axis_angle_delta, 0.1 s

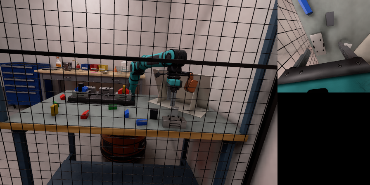R 921 145 131, 0 0 -100, -97 23 0, 94. Base. Camera 1563 -170 346, -95 20 -25, 19 98 6

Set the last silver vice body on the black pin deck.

position: 2.6 1.7 -3.3; rotation: 0.53 -0.85 0.03 0.2
base: 0.0 0.0 0.0
